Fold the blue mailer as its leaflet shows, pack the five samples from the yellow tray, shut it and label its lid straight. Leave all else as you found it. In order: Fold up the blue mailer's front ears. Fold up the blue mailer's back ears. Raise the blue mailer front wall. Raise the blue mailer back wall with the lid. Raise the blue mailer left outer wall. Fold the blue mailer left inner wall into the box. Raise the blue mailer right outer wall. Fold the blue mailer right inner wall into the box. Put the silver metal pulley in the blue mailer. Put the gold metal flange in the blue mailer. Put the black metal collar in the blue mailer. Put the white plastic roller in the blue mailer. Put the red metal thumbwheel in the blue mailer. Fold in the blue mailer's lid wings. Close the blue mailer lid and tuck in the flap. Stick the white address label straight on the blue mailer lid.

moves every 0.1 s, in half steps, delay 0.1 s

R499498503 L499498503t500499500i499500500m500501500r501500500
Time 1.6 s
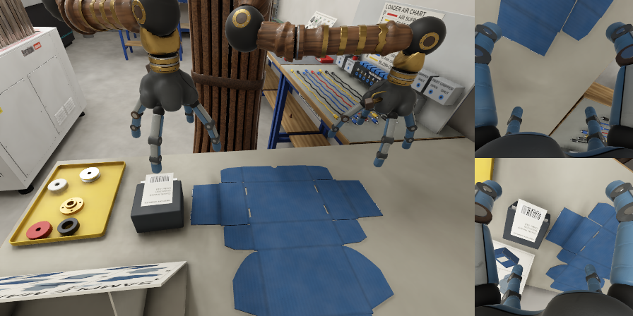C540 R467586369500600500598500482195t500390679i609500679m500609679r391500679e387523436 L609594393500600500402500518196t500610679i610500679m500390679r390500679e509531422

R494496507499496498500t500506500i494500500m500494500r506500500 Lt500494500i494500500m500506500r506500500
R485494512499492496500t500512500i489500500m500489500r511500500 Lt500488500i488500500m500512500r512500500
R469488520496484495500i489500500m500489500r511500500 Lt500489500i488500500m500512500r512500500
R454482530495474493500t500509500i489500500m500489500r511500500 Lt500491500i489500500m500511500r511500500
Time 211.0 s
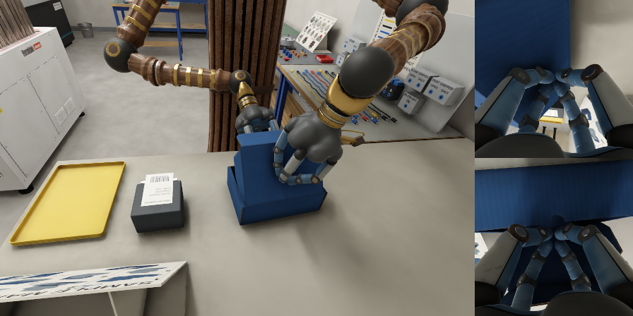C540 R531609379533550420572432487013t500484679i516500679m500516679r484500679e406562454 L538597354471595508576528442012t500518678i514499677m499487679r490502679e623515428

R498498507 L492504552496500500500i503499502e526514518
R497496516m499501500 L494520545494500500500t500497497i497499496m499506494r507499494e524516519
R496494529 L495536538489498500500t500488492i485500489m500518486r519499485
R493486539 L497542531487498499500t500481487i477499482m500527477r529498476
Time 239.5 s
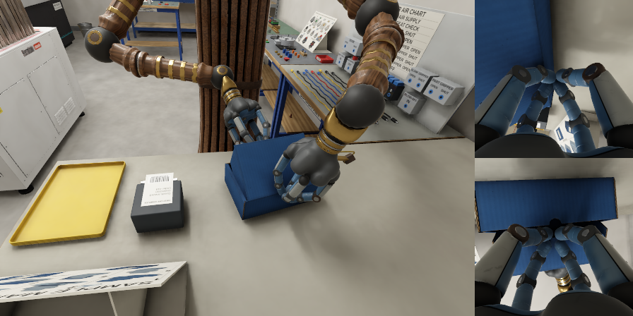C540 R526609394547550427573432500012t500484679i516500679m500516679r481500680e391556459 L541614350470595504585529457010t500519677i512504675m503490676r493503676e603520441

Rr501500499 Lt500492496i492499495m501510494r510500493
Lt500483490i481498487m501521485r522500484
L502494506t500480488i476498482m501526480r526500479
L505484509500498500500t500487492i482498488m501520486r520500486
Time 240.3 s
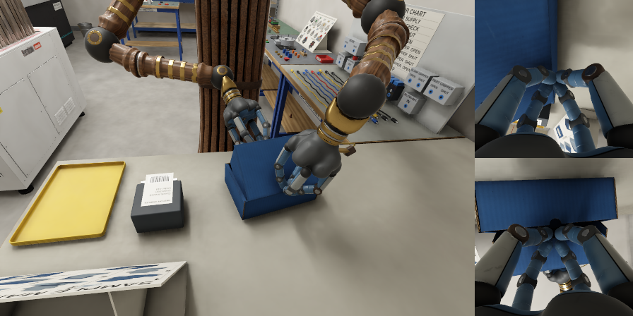C540 R526609394547550428573432500012t500484679i516500679m500516679r484500679e391556459 L542609353470595503586529459007t500517676i511504674m504491675r494503675e608519443

L482460554501500502500e535488514
L480458555t500495498i494499497m499508496r507499497e531490514
Rr498500500 L480460555t500486493i481499488m498521487r519499487e529490515
L480466555t500479488i472498481m498529479r528499479e523492510
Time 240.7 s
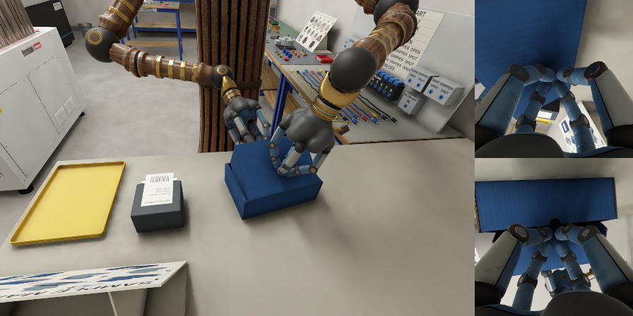C540 R526609394547550428573432500012t500484679i516500679m500516679r485500679e391556459 L538600364470595502587529459012t500520676i515504676m505488676r492502676e619516448

L484484547500500500500t500484491i477498484m499525482r524499482
Rr498500501 L488502537497500499500t500491495i486498491m499516489r516500490
L490518530495500498500t500498498i494498497m499508495r507500496
Rr497501502 L490524525492500497500t500504502i503499502m500499501r498501501
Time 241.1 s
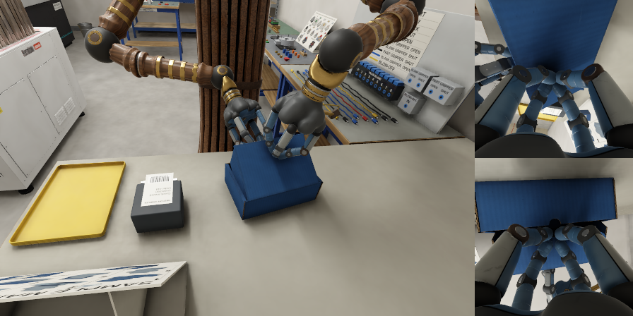C540 R526609394547550428573432500012t500484679i516500679m500516679r485499678e391556458 L534597374470596500587527459004t500515675i511505674m505491675r495502674e625516452

L493518520493500498500t500504502i505499503m500496502r496501502
L495508510
Rr495501503 L498502505500500500500i501499500m501499500r499500500
Rr494501503 Lt500491495i489498493m501511493r512500492
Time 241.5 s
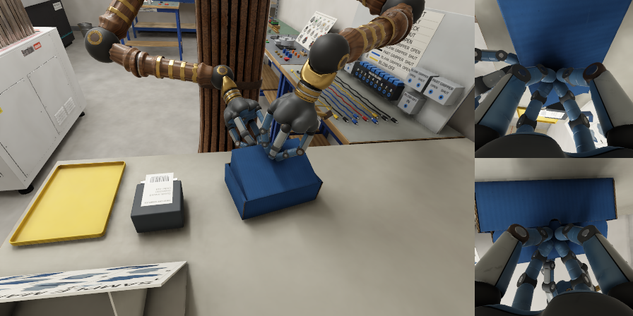C540 R526609394547550428573432500012t500484679i516500679m500516679r486499678e391556458 L533600377471596496587524458011t500519677i513505675m504489676r492503676e626517454

Rr494502503 Lt500482490i478498485m501522484r524499483
Rr493502503 Lt500481488i476498482m501525481r526499480
Lt500486491i481499487m500520485r521499485
Lt500493495i489499493m500512492r512500491
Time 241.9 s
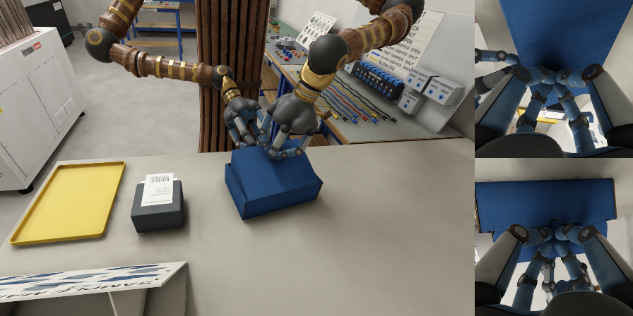C540 R526609394547550428573432500012t500484679i516500679m500516679r485500678e391556458 L533600377472596497587524458004t500515675i510505673m505492674r495502674e626517453

Rr494501503 Lt500499499i498499499m500503498r504501498
Lt500505502i506499504m501495503r496501503
Rr494501503 L499500503i506499503r496501502
L497508508497498499500
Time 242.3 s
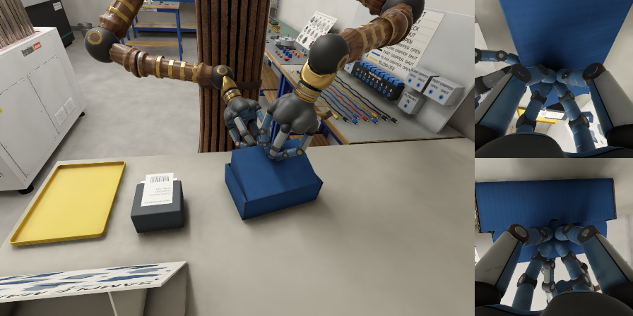C540 R526609394547550428573432500012t500484679i516500679m500516679r484500678e391556458 L533600377472596497587524458009t500519676i513505675m505490675r493503675e626517453

R498498501t500497500i503500500m500503500r490501503 L494520513495498498500t500496499i498499499m500503499r503500498
R497494508t500491500i509500500m500509500r483501503 L492530518490498495500t500487493i486499491m501515490r517499489e503510507
R493490515t500486500i514500500m500514500r475502503 L491536523488498496500t500480488i476499482m501525481r527499480e504512509
R485482527499500503500t500483500i518500500m500518500r469502501 L491536523488496496500t500482489i477498483m500525482r526499481
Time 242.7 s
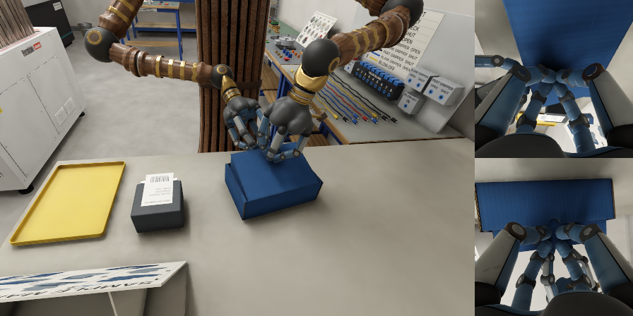C540 R525608395547550428573432500022t500479679i520500679m500520678r479499678e390556459 L532605379474596491589520458005t500516675i511505674m506491674r494502674e627519455

R473476536500500504500t500485500i516500500m500516500r480500499e474480499 L491536521488498496500i477497485m498524483
R452466531501498508500r495499498 L495532515492500497500m497524484
R434458517502494516500r504499499 L497528508496498500500t500484490i477496485m496525483r524499482
R418456499501494521500 L498518505i476496485m496526483r525499482
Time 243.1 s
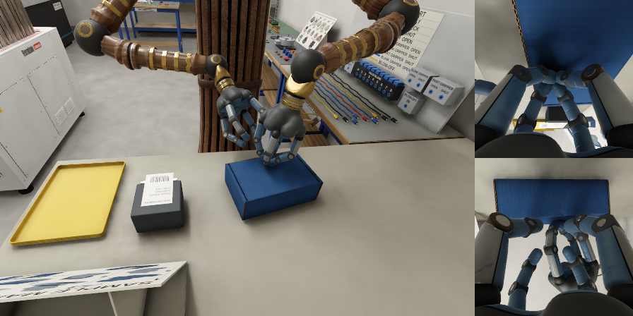C540 R517602401545553428576435501056t500462679i537500678m500537678r456500679e384551459 L531612382477596484589515458003t500515675i510505673m506492674r496501674e628522457

R412460488501492525500r504500500 L497510503500500500500t500484491m495526482
R409474475502492527500e446388465 Li476496484m495527482
R410486461502492529500 Lr525500481
R413496450502492529500 Lm496526481
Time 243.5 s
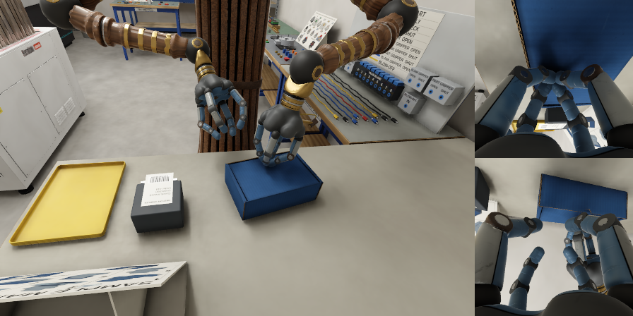C540 R498596397539561431587451505057t500461679i538500679m500538678r461500679e371531454 L531613382477596483590514458002t500514675i510505674m506492675r495501675e628523457

R415504445502492529500 Lt500485490i477495483m497526480r525501480
R416508442502492529500e488396468 Lt500486490i478495483r524501480
R413510441502492529500e498394467 Lm497525480r524502480
R416510442503492531500e503400469 Lm496524481r523502481
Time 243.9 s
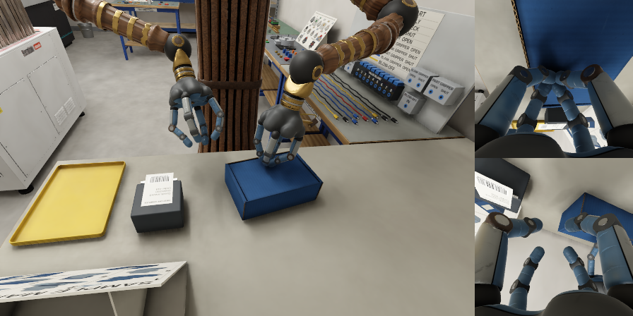C540 R479597385529569434595471511057t500461679i538500679m500538678r461500679e365508448 L531613382477596483590514458002t500514675i510505674m506492675r496501675e628523457

R417510444503492531500e511414472 Lt500487490i479495484
R417508446502492529500e516422475 L500510504t500487491i479496485m496523482r522503482
R425506449502492527500e519430476 Lt500488491i480496485m495523482
R443506464501494521500e518452480 Li480497485m495522482r521503482
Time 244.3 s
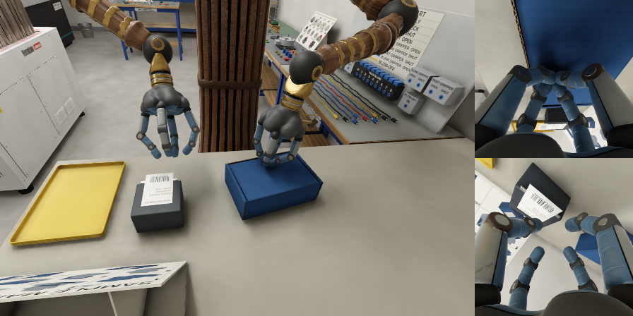C540 R460600372517575436598492517057t500461679i538500679m500538678r461500679e366489443 L531613382477596483590514458003t500514674i510505673m506492674r496501674e628523457

R466502477501498513500e515468484 Lt500488491
R484500491e514484486 Li481496485m495521483r520504482
Re508494493 Lt500489492i481496486m496520484r520504483
R501498502501500502500 Lt500491494i485496489m496517487r517504486
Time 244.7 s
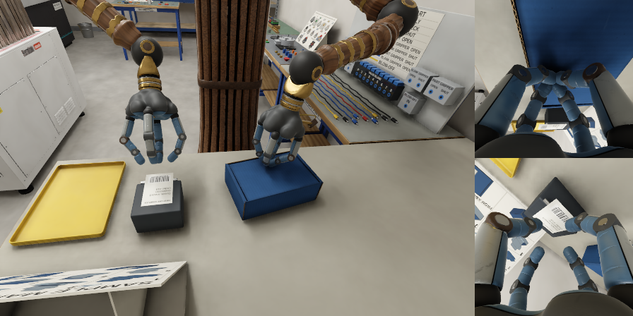C540 R453601367513576437598500519057t500461679i538500679m500538678r461500679e368481441 L531613382477596483590514458003t500515673i510505672m506492673r495502673e628523457

Lt500497497i493495495m496509493r509503493
Lt500491494i485495489m496517487r517503486
Lt500490492i483495487m495519484r519503484
R503498503 Lt500490493m495520485r519502485
L500506504
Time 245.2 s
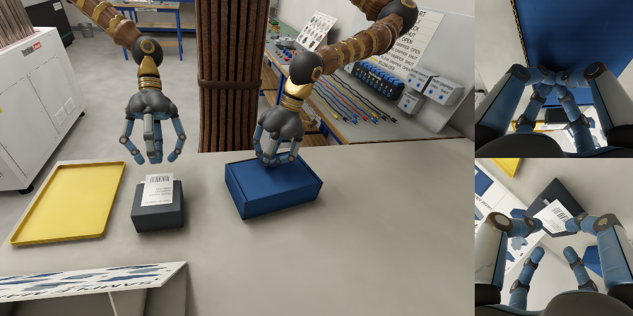C540 R453601367512577437598500519057t500461679i538500679m500538678r461500679e368481440 L531613382477596483590514458004t500515672i510505671m505492672r495502672e628523457

Lt500494496i489496492m496514490r514503490
Lt500493496i488496492m496515489r515503489
Lt500492495i486496491m496517488r516503488
Lt500490494i484497489m497519486r519503486
hold
Lt500491494m497519486
Lr518502486
Li483497489
Lt500493495i486498490m497517488r515501488
Lt500491494i483498489m497519486r518501486
hold
Li484497489r518502486
Lt500494496i488496492m498515490r514502490
Lt500499500i495496498m498508496r506502496
Lt500497499i492496496m498511494r509502494
Lt500490494i483496489m497520486r518502486
Li483496488m497520485
Li483497488r518501486
hold
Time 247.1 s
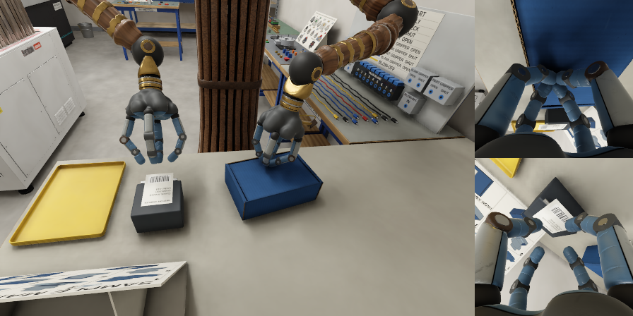C540 R453601367512577437598500519057t500461679i538500679m500538678r461500679e369481440 L531613382477596483590514458004t500516671i510506671m506492672r495502671e628523457

Lm496519486
Lt500494496i488497492m496514490r513501490
Lt500499500i495497498m496507496r506501496
Lt500504503i503498503m496499501r498501502
Lt500502502i499497501m496503499r502501500
Lt500494496i488498492m497515489r514502490
Lt500488493i480498485m497523483r522501483
R501504502 L501498504t500489495i483497489m497520487r519500487
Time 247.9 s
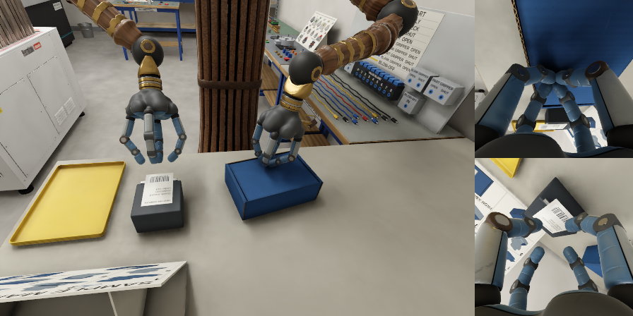C540 R453601367512577437598500519057t500461679i538500679m500538678r461500679e369481440 L531613382477596483590514458005t500516671i511505672m504491673r495502672e628523457

R501514502 L501486504t500491498i486497493m497517491r516500491
R501516502 L501478502t500493499i488496495m496515493r514499493
R501508502 Li488496495m496515493r513499493
Lt500493498r513499493
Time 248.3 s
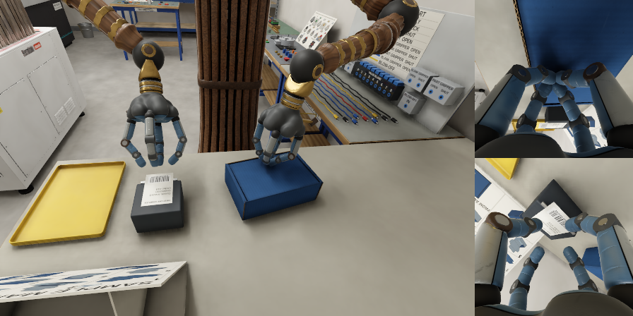C540 R453604367512577437598500519057t500461679i538500679m500538678r461500679e369483440 L531611382477596484590515458005t500515674i511505673m505491674r495502674e628522457

Li488496494m496515492
Lt500497500i495497498m496508496r507500497
R503506501 L501488502t500503502i503497502m497500501r498500501
R502528499 L501464502
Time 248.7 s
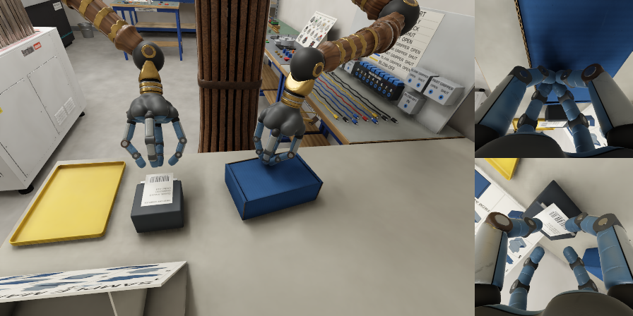C540 R453604367512577437598500519057t500461679i538500679m500538678r461500679e369484440 L531611382477596484590515458006t500516676i511504675m504490676r494501676e628522457

R502542495 L511446500503496501500
R503538486500502500500 L533444496512484508500i500498500m498503498r502500499
R505524474 L558452489519472516500t500495498i492499496m499510494r509500495
R510510464 L578464485527462522500t500490495i487499492m499515490r515500491e533502530
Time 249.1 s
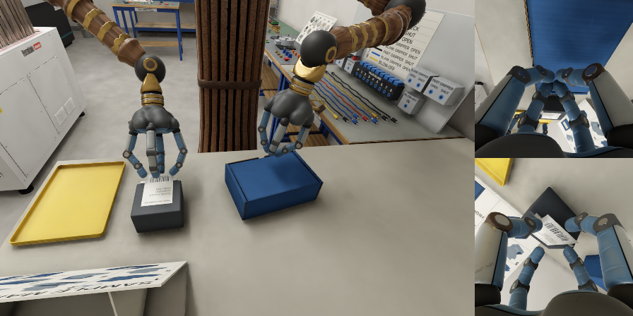C540 R453612364512577437598500518057t500461679i538500679m500538678r461500679e370490439 L535600381474596487592521467010t500518677i514502677m502489677r491502677e631519458

R510500464m500501500 L589472486531456525500e532508533
R506498483t500503499i495500499m500496499r505500499 L591472485531456525500t500497498i495498497m499507495r507500495e528512534
R503498501t500507498i490500497m500491497r510500497 L587472486531456525500t500503501i503498502m499499500r499500500e523514532
R498498507t500510496i485500494m500486495r515500494 L580474487530458523500e516514524
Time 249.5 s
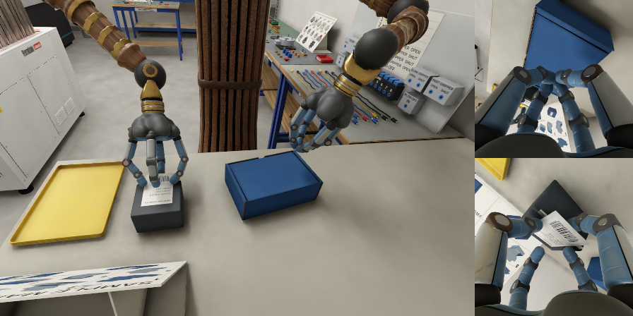C540 R455613358512577437598500518055t500462678i536500678m500537678r463500678e374491436 L554593378459591497591541504006t500516676i511503675m502490676r493502676e639520467

R497498508t500508497i489500496m500489496r511500496 L570478488527462520500i503499501e509512518
R498498505t500506498i490500496m500492497r508500497 L552484491518474514500t500499500i500499500m500503499r502500499e504506509
R500498504t500500501i497500500m500500501r499500501 L531490497512486508500t500494497i493499496m500510495r509500495
R500500504t500498502i500500501m500504503r496500503 L513496499t500490495i487499492m499515491r514500491
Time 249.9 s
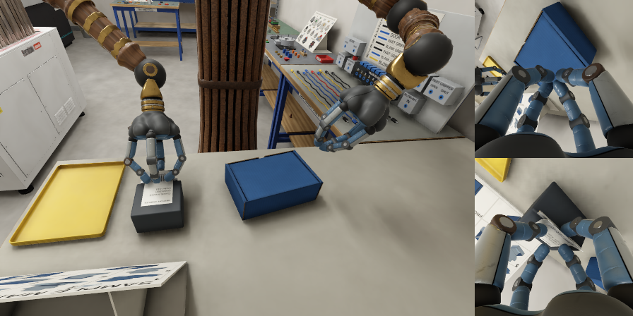C540 R454613359512577437598500518033t500472675i527500675m500524673r476500674e373491437 L567589376447585501580549533010t500518677i514502676m502489677r491502677e643522472

R500498504t500498502m500504503r496500503 L503498501500498500500t500492496i489499494m499513492r512500493
R498498507i499500500m500501501r499500501 Lt500500501i499498500m499502499r502500499
R498498507t500501500 Lt500503501i503498502m500499500r499500501
R498500507t500502499i497500499m500497499r503500499 L499498503500500500500i503499501
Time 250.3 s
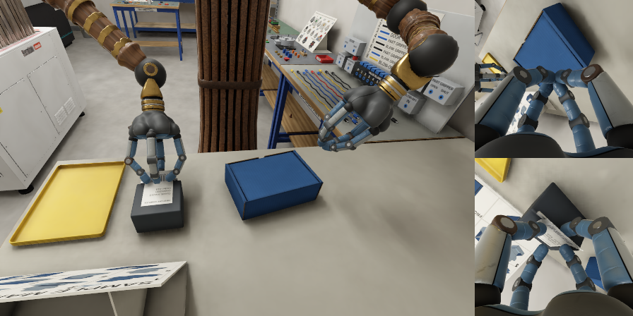C540 R454613360512577437598500518038t500470677i527500676m500528676r472500676e373491437 L568589376447585501579550535008t500517677i512503676m502490677r492502676e644522473

R500500506t500503499i496500499m500496499r504500499
R500498506t500500502i503500503m500503503r497500503 Lt500497499i496499498m500506497r505500497
R498498507t500504502i498500503m500498503r502500503 Lt500492496i489499494m500513493r511500493
R498498507t500507502i495500503m500494503r506500503 Lt500490495i487499492m499515491r513500491
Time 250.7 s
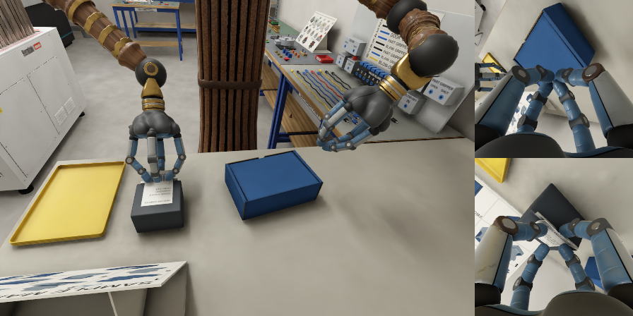C540 R454613361512577437598500518035t500472677i526500677m500527677r474500677e372492438 L568589376447585501579550536009t500518677i513502676m502489677r492502676e643522473

R498500507t500510501i490500501m500490501r510500501 Lt500496498i495499497m499507496r506500496
R498500507t500500499i498500498m500498498r502500498 Lt500502501i503498502m500499501r498500501
R501502508t500502496i493500494m501495495r505500495
Rt500506494i488500491m500491492r509500492
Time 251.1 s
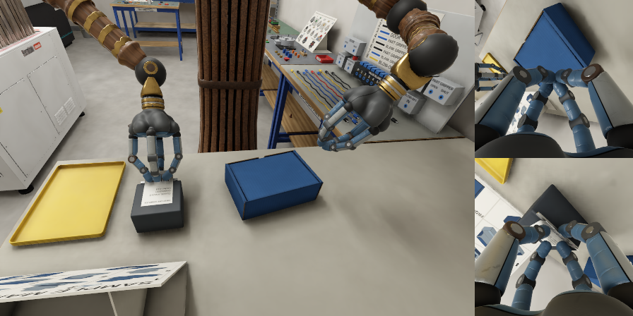C540 R454612361511576437598501518023t500478679i522500679m500520678r480500678e372492438 L568589376447585501579550536009t500517677i512503676m502489677r492502676e643522473

Ri487500492m500490493r510500493 Lt500499499i499499499m500502498r502500499
Rt500508497i488500494m500491496r509500496 Lt500494497i492499495m500509494r508500495
Ri490499495m500496498r504500498 Lt500490495i487499492m500515490r514500491
Rt500506497 Lt500492496i489499494m500512493r511500493
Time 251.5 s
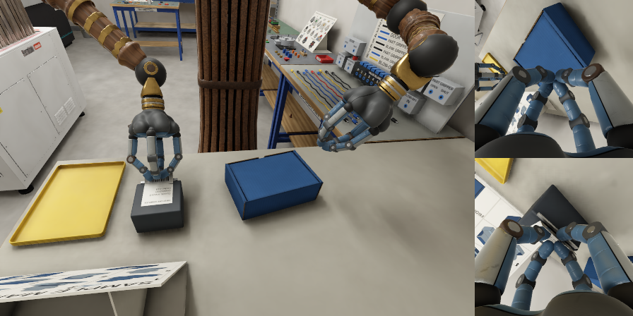C540 R453612361511576436598501518012t500480676i518502675m500512671r489499671e372492438 L568589376447585501579550536008t500517676i512502675m502489676r493502676e643522473

R503502507t500506497i490498495m499497499r503501499 Lt500501500i500499500m501503499r501500499
Rt500506497 Lt500503501i503499502m501499501r498500501
hold
Ri489499495
Rt500505498m499497499r503501499 Lt500497499i496499498m500506497r505499498
Lt500492496i489499493m501512492r511499493
Rt500505498i489499494m499496498r504501498 Lt500490495i487499492m501515491r514499492
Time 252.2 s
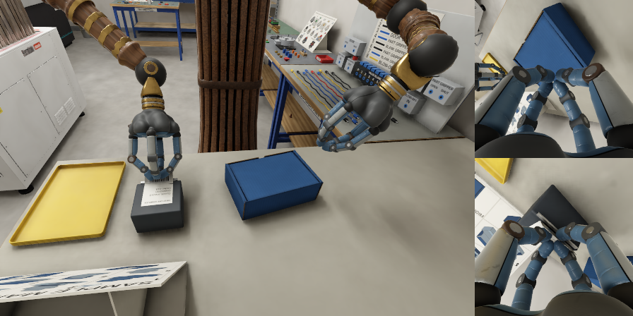C540 R454612361511576436598501518008t500483675i517501676m501511672r489499672e372492438 L568589376447585501579550536010t500518677i513502677m503488677r491502676e643522473

R502498506t500506498i488499494 Lt500495497i493498496m501509494r508499495
R502494506 Lt500502501i503498501m501499500r498500501
R503484503e504484494 Lt500503501
R503476501t500504498i488499494m500495498r505501498e504478494 Li502499501m501500500
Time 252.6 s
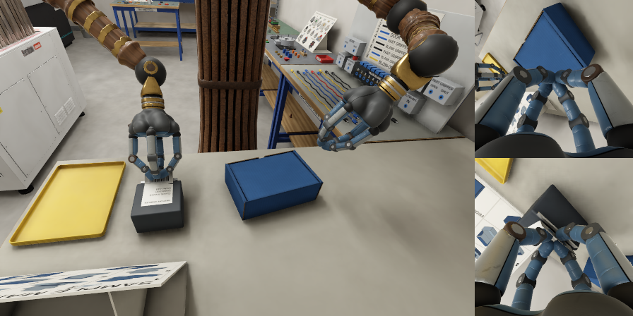C540 R454612362511577437598501518005t500485675i516501676m500510672r490499672e372491438 L568589376447585501579550536007t500516676i512503675m503489676r493502676e643522473

R503470501t500503499i491499495m500497500r503501499e504474494
R501464504t500504498i489500494m500496499r505501498e504466494 Lt500495498i494499497m500508496r507500496
R500454504t500501499i493499496m500500501r501501500e502458495 Lt500490495i487499493m500515491r514499492
R499442503m500499500r502501500e500450500 Lr514499492e493502492
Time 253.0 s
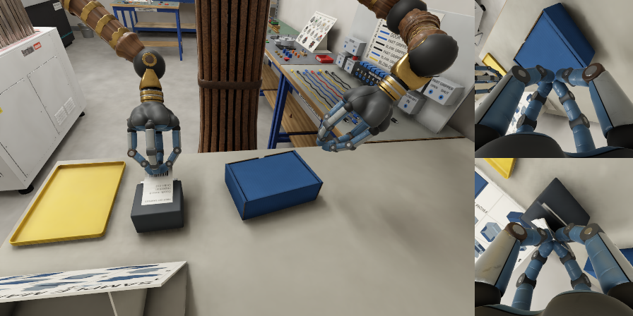C540 R454606362512577437598500518004t500486675i516501676m500510673r489499673e372485438 L568589376447585501579550536010t500518677i513502676m504488677r492502676e644522473

R499434503t500502499i492499496m500498499r503501499e499444503 L499500503t500495498i493498497m500509495r508500496
R503428503m500499499r502501499e503438501 Lt500502501i503498501m500499500r498500501
R522436507500498500500m500498499r503501499e516444492 Lt500503501i503498501m501499500
R545450506500496500500t500504499i490499495m500496498r505501498e529460480
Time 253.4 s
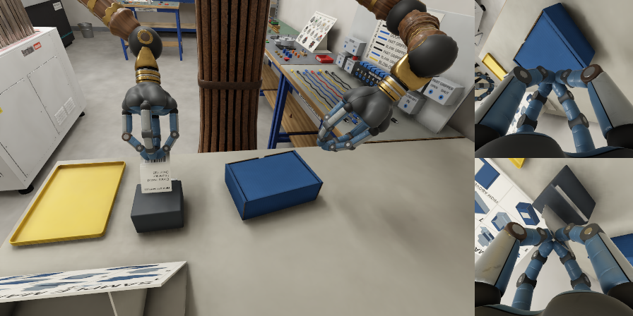C540 R454592362512577437598500518005t500486675i516501676m500510673r489499674e371473439 L568589376447585501579550536007t500516677i512503676m504489677r494501676e643523473

R574474508500494500500t500502499i491499496m500498499r503501499e547488465
R593490510500494500500i492499496e560508454 Lt500495498i493499497m500508496r507500496
R603498512500494500500t500503499i491499496e569518450 Lt500490495i487499493m500515491r514500492
R604500514500494500500m500497499e574524453 Li487499493
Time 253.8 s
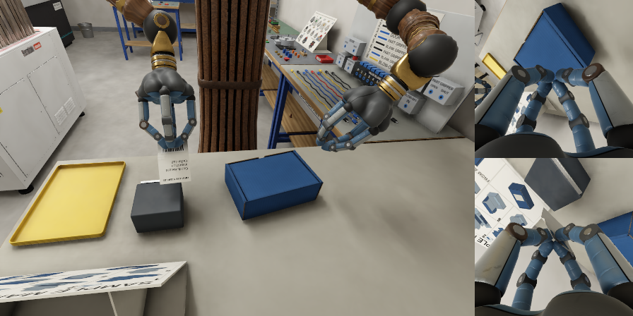C540 R472585364515577438597500523005t500486676i516501677m500510674r489499674e383469430 L568589376447585501579550536009t500517677i512502676m504488676r493501676e643522473

R604500516500494500500e575522455 Lt500495498i493498496m500509495r508500496
R604498514500492500500i491499495r504501498e578520458 Lt500502501i503498501m500499500r499500501
R603500512500492500500e581522461 Lr498500501
R604500514499494498500e583524464 Lm501500500
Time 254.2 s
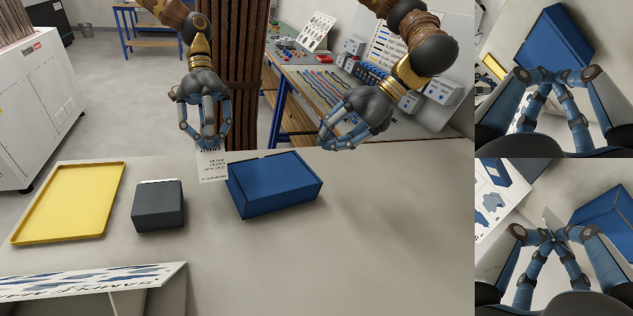C540 R492586366517577438596500527005t500486676i516501677m500510674r489499674e395472423 L568589376447585501579550535008t500516677i512503675m504489676r494501676e643522473

R604498514499494498500t500503498m500496498e584520468
R601500513500492500500e586520472 Lt500495498i493499497m501508496r507500496
R597500513498492501500e579518477 Lt500491495i487499493m500515491r513500492
R589498514499494498500e576518482 Lt500491495i487499493r513500492
